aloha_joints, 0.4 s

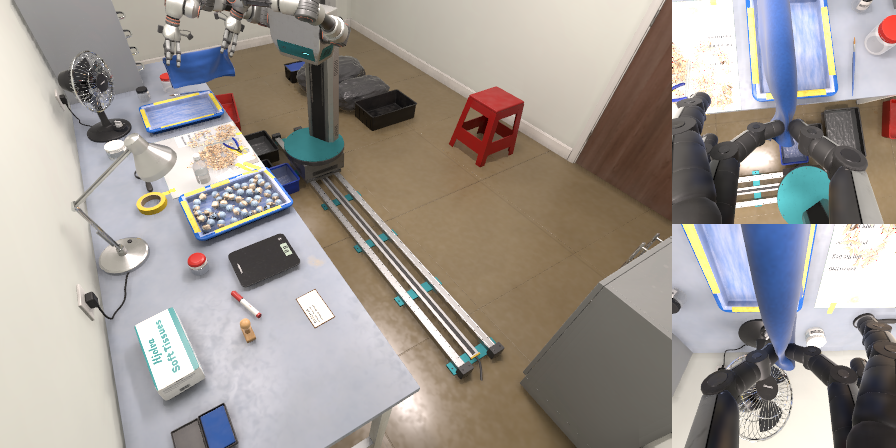R joints 116 19 -104 65 92 -86 -25, 784 -229 332, 39 -16 -91, 37 93 0, 2, tips 0 -12 144, 23 77 145, 0 8 145, -23 77 145. L joints 125 10 -99 85 -76 65 -49, 542 -106 331, 43 -32 -85, -59 -80 0, 3, tips 0 13 145, 23 -77 146, 0 -7 144, -23 -78 146. Torso joints 551. Base. Camera 1837 1435 1084, -57 -39 -72, -56 83 0
[2.182, 0.171, -1.730, 1.488, -1.322, 1.142, -0.861, 0.02, 0.000, 0.013, 0.145, 0.023, -0.077, 0.146, 0.000, -0.007, 0.144, -0.023, -0.078, 0.146, 2.026, 0.335, -1.816, 1.134, 1.600, -1.494, -0.433, 0.02, 0.000, -0.012, 0.144, 0.023, 0.077, 0.145, 0.000, 0.008, 0.145, -0.023, 0.077, 0.145, 0.551, 0.000, 0.000, 0.000]

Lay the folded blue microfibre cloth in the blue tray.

[2.041, 0.134, -1.731, 1.337, -1.362, 1.052, -1.093, 0.00, 0.000, -0.001, 0.138, 0.023, -0.077, 0.146, 0.000, 0.008, 0.137, -0.023, -0.077, 0.145, 1.935, 0.334, -1.857, 1.076, 1.434, -1.317, -0.465, 0.00, 0.000, 0.001, 0.139, 0.023, 0.076, 0.146, 0.000, -0.009, 0.137, -0.023, 0.078, 0.145, 0.551, 0.000, 0.000, 0.000]
